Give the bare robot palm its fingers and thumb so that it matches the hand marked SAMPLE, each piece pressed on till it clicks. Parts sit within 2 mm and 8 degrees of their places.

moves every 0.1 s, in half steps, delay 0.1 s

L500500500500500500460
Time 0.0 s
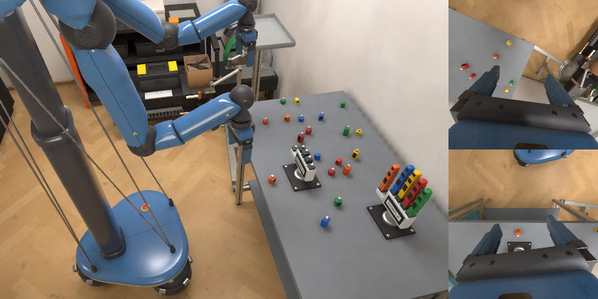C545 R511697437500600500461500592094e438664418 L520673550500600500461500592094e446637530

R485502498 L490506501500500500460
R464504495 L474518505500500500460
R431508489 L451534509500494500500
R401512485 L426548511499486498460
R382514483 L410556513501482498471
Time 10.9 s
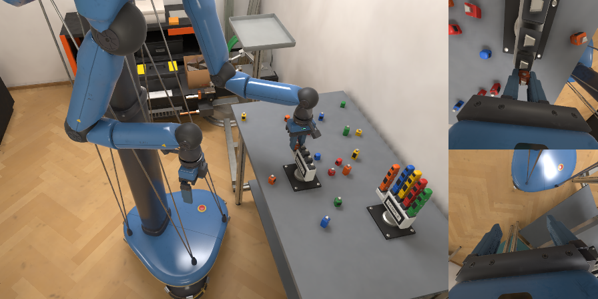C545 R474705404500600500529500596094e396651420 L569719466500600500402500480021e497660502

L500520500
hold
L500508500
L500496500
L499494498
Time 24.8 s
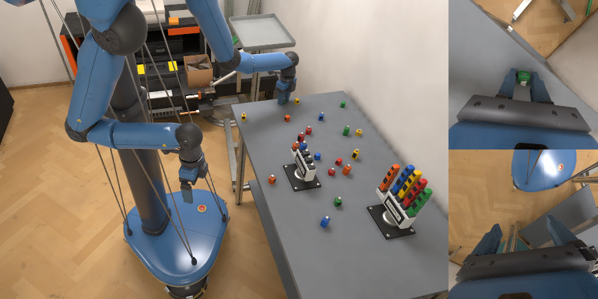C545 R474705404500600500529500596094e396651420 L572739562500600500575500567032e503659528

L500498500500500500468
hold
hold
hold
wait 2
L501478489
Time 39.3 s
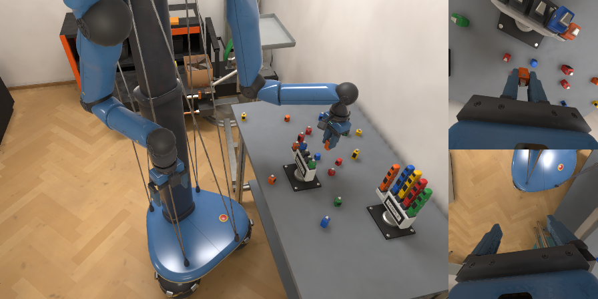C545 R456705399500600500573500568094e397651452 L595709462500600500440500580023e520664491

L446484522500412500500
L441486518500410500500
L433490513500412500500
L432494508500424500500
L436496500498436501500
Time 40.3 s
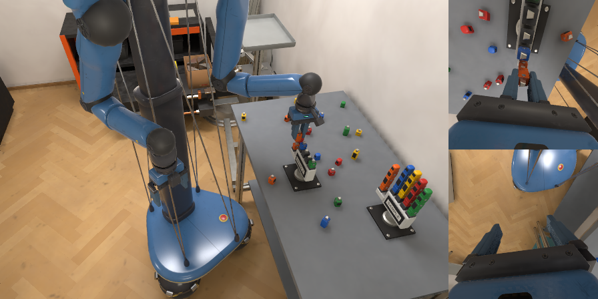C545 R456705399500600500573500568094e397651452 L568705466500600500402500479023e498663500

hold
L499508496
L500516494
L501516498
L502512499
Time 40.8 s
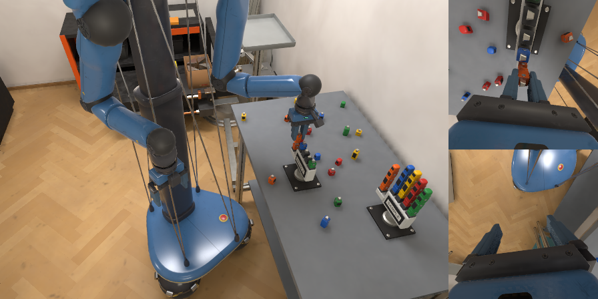C545 R456705399500600500573500568094e397651452 L568708466500600500402500479023e498663500

L499508502
L497504503
L497500497
L498500494
L499506496
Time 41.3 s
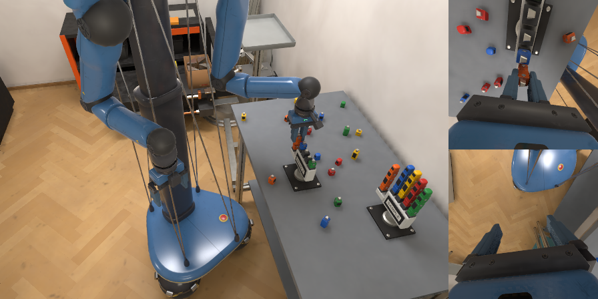C545 R456705399500600500573500568094e397651452 L568709466501600500402501479023e497663501

L500512500
hold
hold
hold
hold
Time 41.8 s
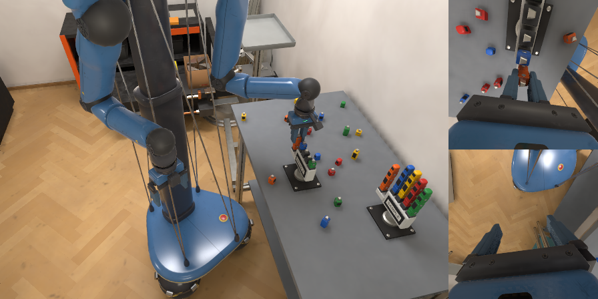C545 R456705398500600500573500568094e397651452 L568710466501600500402501479023e497663501

L499514498
L499520498
L499520498
hold
L499508498
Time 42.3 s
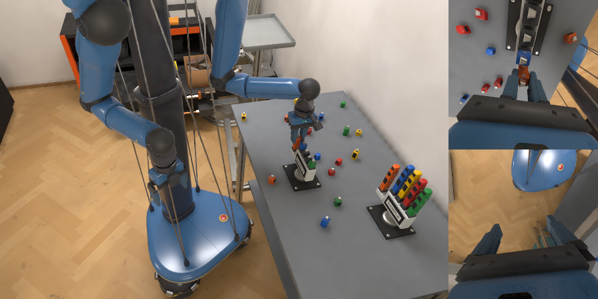C545 R456705399500600500573500568094e397651452 L568710466501600500402501479023e498663501

L498496499
L498494499
hold
hold
L498494499500500500519
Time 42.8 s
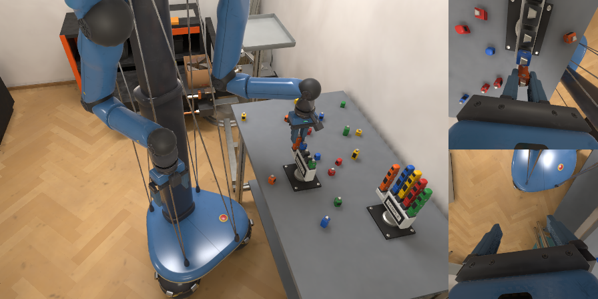C545 R456705399500600500573500568094e397652452 L569710466500600500402500479023e497663501

hold
hold
hold
L501496502
L501482512
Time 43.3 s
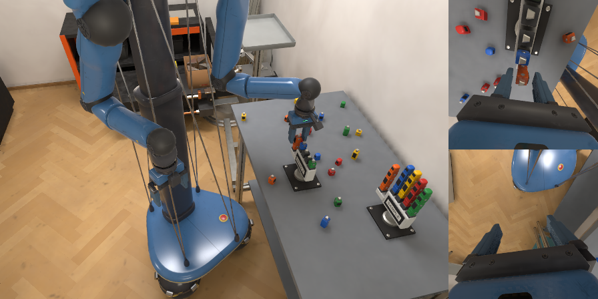C545 R456705398500600500573500568094e397651452 L568709466500600500402500479042e497663501

L505466526500502500500
L524460545500510500500
L549462561498520501500
L574480563498528501500
L592500560500534500500
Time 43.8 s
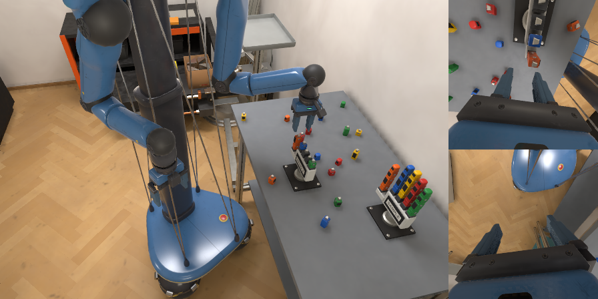C545 R456705399500600500573500568094e397651452 L576700477500600499401500490042e503664496

L604506556502538499500
L606506549502536499500
L595504539500528500500
L578502531500522500500
L553500521501514498500
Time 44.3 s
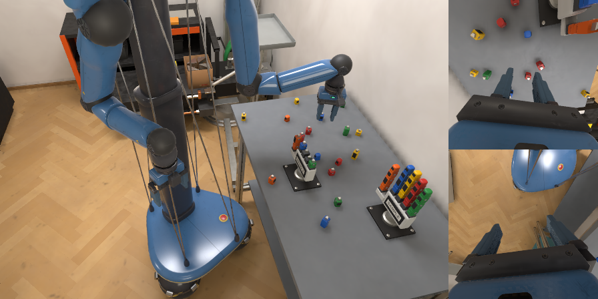C545 R456705399500600500573500568094e397651452 L602702490499600498402499520042e527663494

L532500510501506498500
L514500505
hold
L500500500500500500500
hold
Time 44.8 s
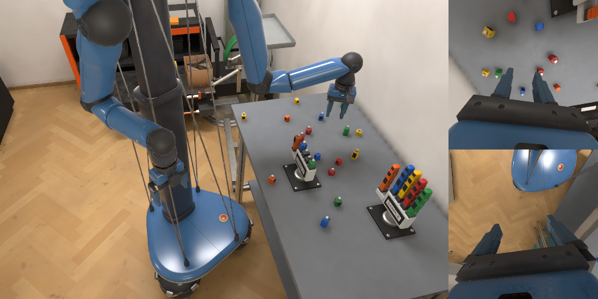C545 R456705399500600500573500568094e397651452 L608702492500600498403500525042e531662494

R500500500
R500510500e500510500 L500510500e500510500
R500526500e500526500 L500526500e500526500
R500540500e500538500 L500540500e500538500
R500546500e500540500 L500546500e498542501
R500548500e500540500 L500548500e498542501
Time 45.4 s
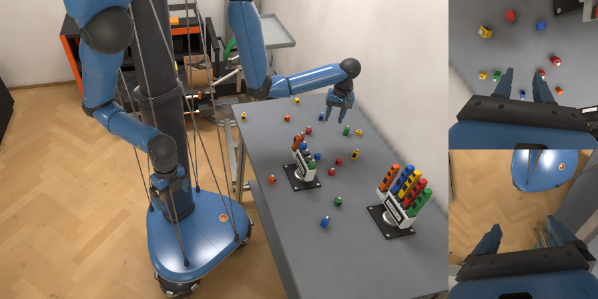C545 R456713399500600500573500568094e397659452 L608710492499600498403500525042e531670494

R500544500e500540500 L500544500e500540500
R500532500e500540500 L500532500e502540499
R500518500e500532500 L500516500e504532499
hold
L500500500
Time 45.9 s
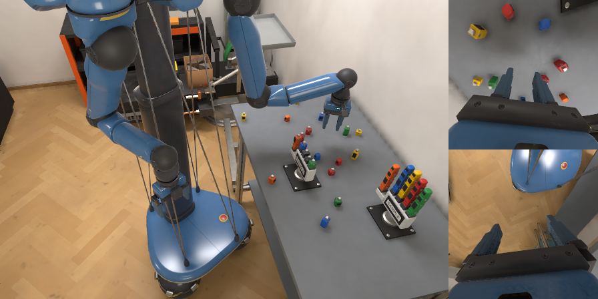C545 R456721399500600500573500568094e397667452 L609717492500600498403500525042e531678494

hold
hold
L502500501
L520502507500502500500
L543504515500506500500
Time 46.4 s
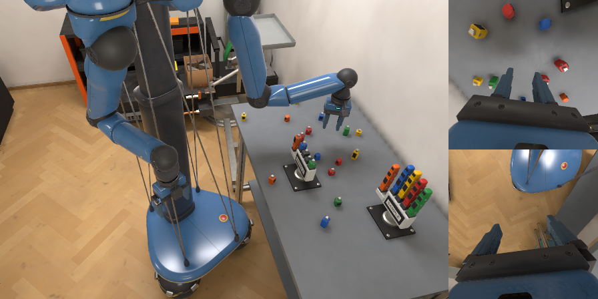C545 R456721398500600500573500568094e397667452 L610718493500600498403500525042e533678494

L573506524500514500500
L597508532502520499500
L607512536502522499500
L604516535501522498500
L591518530501518498500
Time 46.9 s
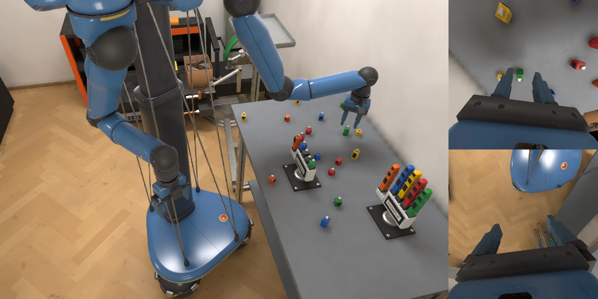C545 R456721399500600500573500568094e397667452 L636721501499600499409499542042e556668497

L573520526501514498500
L550516518
L528510511
L512504505
hold
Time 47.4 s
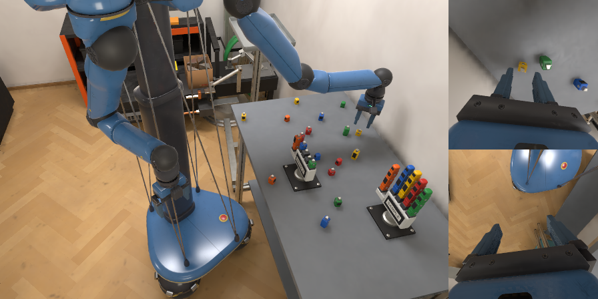C545 R456721399500600500573500568094e397667452 L648725506500600500412500547042e568660499

L500500500500502500500
L500500500
hold
hold
L500520500
L499542498
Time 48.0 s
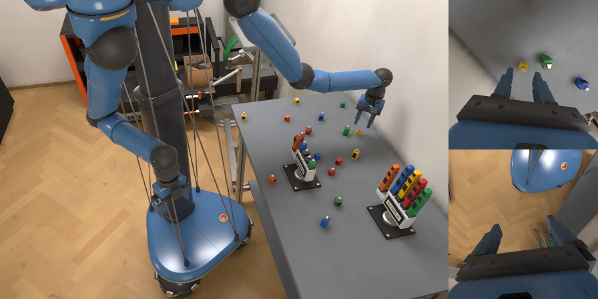C545 R456721399500600500573500568094e397667452 L648725506500600500412500548042e569660499

L499552498
L500554500500502500490
L500540500
L500522500
L500510500
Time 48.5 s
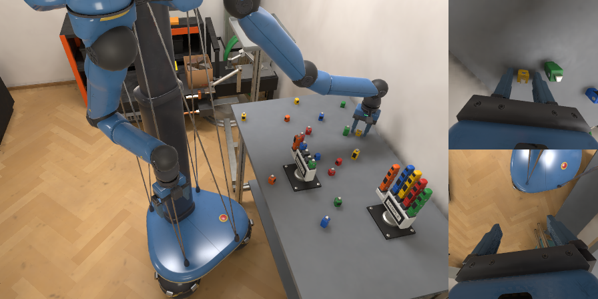C545 R456721399500600500573500568094e397667452 L648738506499600500413499549032e572657499

hold
hold
L498498501499500498468
hold
L500500500
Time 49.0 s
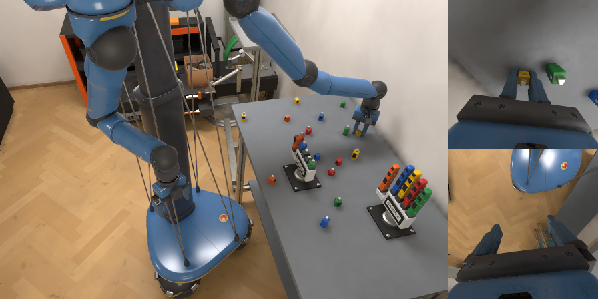C545 R456721398500600500573500568094e397667452 L648739506500600500413500549022e571658499

hold
hold
hold
L497480490
L492458479501498502500
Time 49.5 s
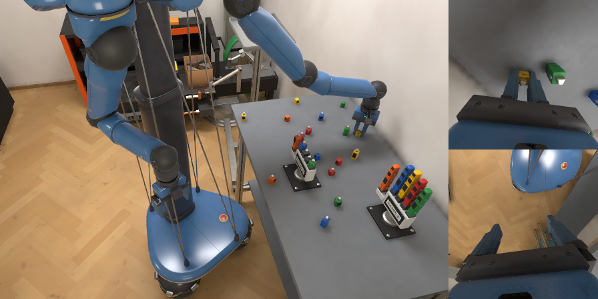C545 R456721399500600500573500568094e397667452 L648737505500600500413501549021e570659499

L480436462501494502500
L463424446500488500500
L441434435500480500500
L426452431501474502500
L415474429499470502500
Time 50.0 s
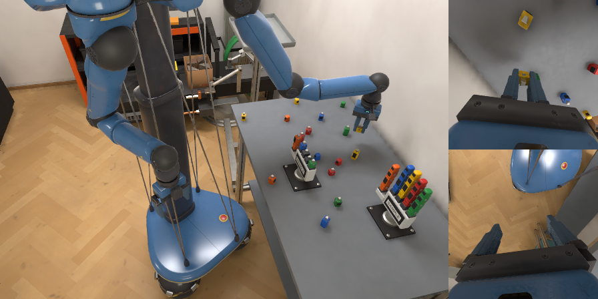C545 R456721398500600500573500568094e397667452 L635720490501600500407500536021e555669492

L409490429499468502500
L405496430501470502500
L408498433501472502500
L418500441498476501500
L433500451498482501500
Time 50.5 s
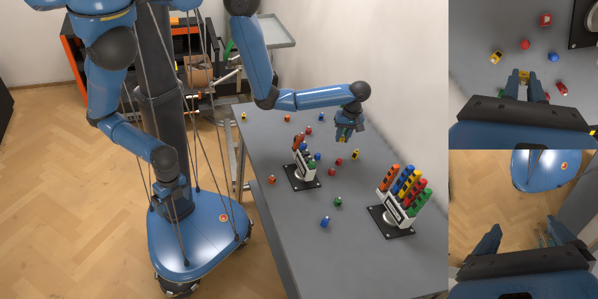C545 R456721398500600500573500568094e397667452 L611718472501600500400501509021e535677489

L453502465499490502500
L472502479501494502500
hold
L498500499
L500500500
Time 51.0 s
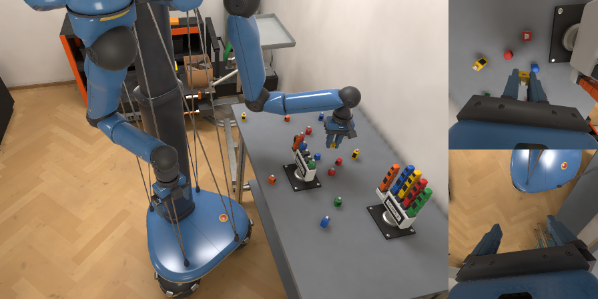C545 R456721399500600500573500568094e397667452 L604718467500600500400500504021e530678488

hold
R498498501 L500498500
R500490500e500490500 L500490500e500490500
R500474500e500474500 L500474500e500474500
R500460500e500462500 L500460500e500462500
R500450500e500460500 L500450500e502458499
R500450500e500460500 L500450500e502458499
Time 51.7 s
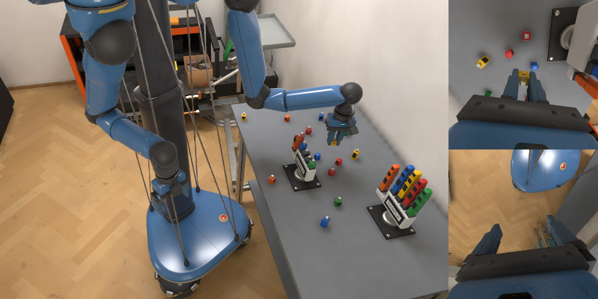C545 R456714399500600500573500568094e397660452 L604712466500600500400500504021e530671488

R500456500e500460500 L500456500e500460500
R500462500e500460500 L500460500e498460501
R500464500e500460500 L500464500e498460501
R500474500e500462500 L500476500e496464501
hold
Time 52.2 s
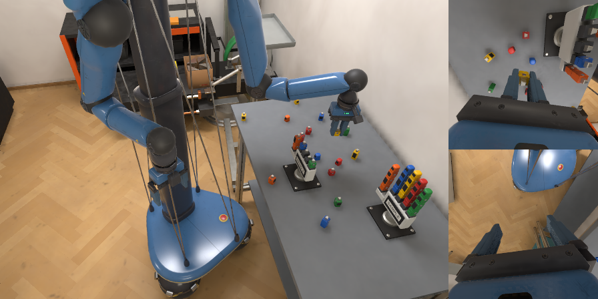C545 R456702398500600500573500568094e397649452 L604700466500600500400500504021e530660488

hold
hold
hold
hold
L479496485500496500500
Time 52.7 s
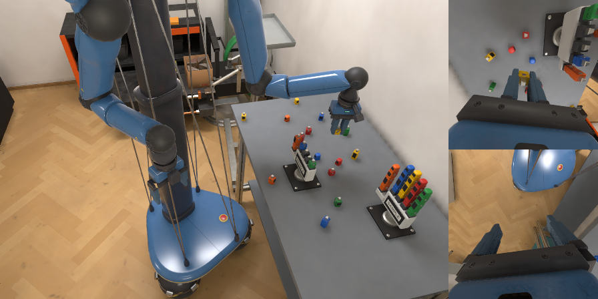C545 R456702398500600500573500568094e397649452 L604700466500600500400500504021e530660488

L453494465500490500500
L424494448500480500500
L405496436498472501500
L402506441498474501500
L414514454498480501500
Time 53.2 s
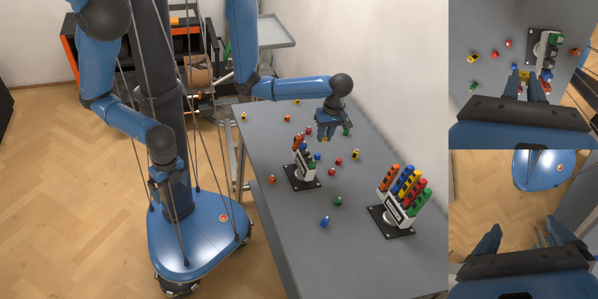C545 R456702398500600500573500568094e397649452 L583699453500600500401500485021e516662491

L439516473498488501500
L465514486
L486508493501498502500
hold
L499500498
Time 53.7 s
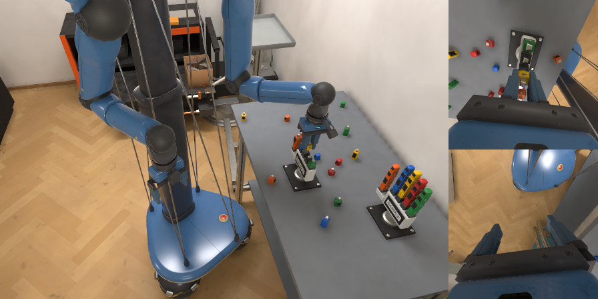C545 R456702399500600500573500568094e397649452 L574702449500600500402500479021e511662494

hold
hold
hold
L499508504
L500516506
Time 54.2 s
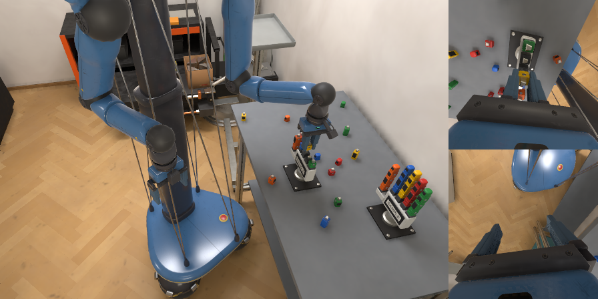C545 R456702399500600500573500568094e397649452 L574703449500600500402500479021e511662494

L501516504
L501512502
L499508502
L497506503
L496506499500500500500
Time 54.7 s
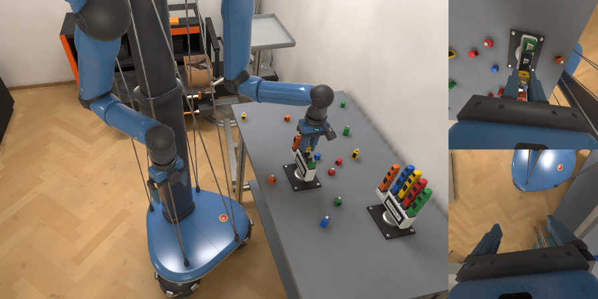C545 R456702398500600500573500568094e397648452 L574705449501600500402501479021e510662495

L497508495
L499510498
L501510502
L501508502
hold
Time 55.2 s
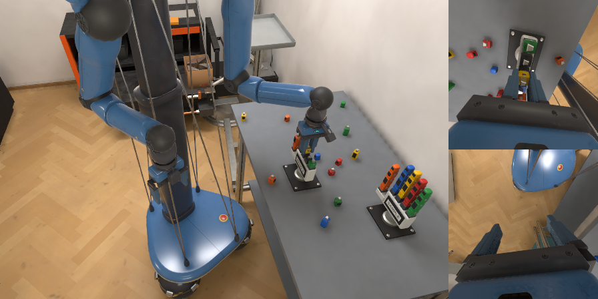C545 R456702399500600500573500568094e397648452 L574707449500600500402500479021e510662495

hold
hold
L500512500
L500520500
L500520500
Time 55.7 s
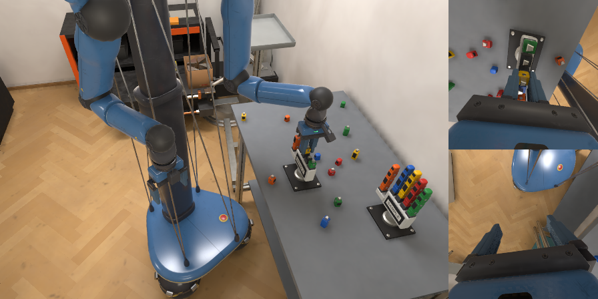C545 R456702399500600500573500568094e397648452 L574707449500600500402500479021e510662495

L500518500
L500506500
L500496500
L500494500
hold
